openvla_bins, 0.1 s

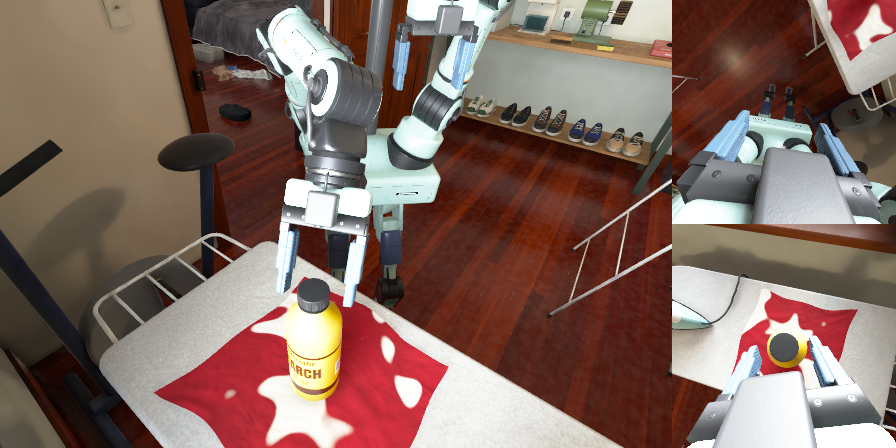R -23 75 425, -15 98 11, -97 -17 16, 70. L 157 -245 609, -3 78 62, -99 6 -12, 94. Camera 1400, 3 -78 -62

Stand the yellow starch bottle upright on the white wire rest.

128 128 128 128 128 128 81 128 128 128 128 128 128 255
